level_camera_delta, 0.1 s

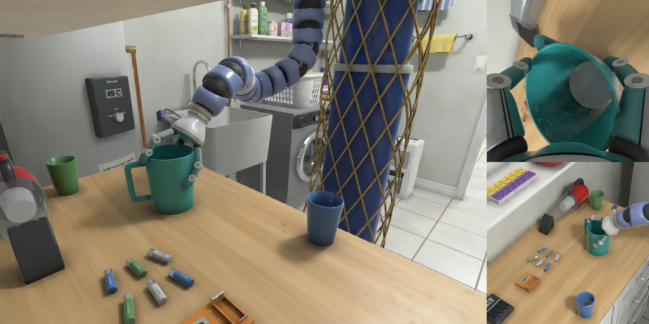R -190 260 619, -49 73 -47, 50 68 53, 116, tips 0 -64 147, 58 33 147, -60 30 146. Camera 362, 0 36 93, 100 -1 0

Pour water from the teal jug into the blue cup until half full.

R501502500500500500494t500499500i501501500m499501500
